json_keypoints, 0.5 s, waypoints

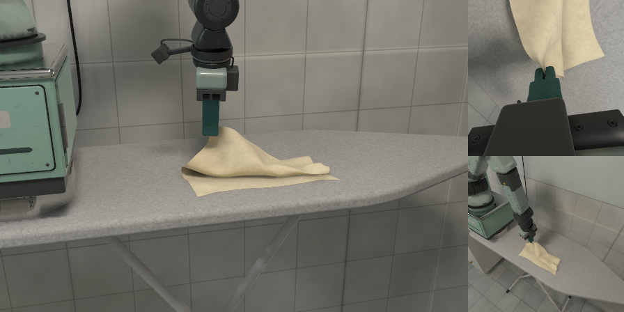R 337 9 974, -1 17 -98, -19 -97 -17, 2. Camera 182 -850 1248, 21 91 -35, 97 -23 -1
{"arm": {"points": [338.1, -11.9, 1092.5, 339.3, 19.6, 976.2, 335.2, -1.7, 972.5]}}

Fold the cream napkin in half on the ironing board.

{"arm": {"points": [314.6, -60.7, 1063.5, 314.0, -20.9, 949.9, 313.1, -40.2, 944.8]}}
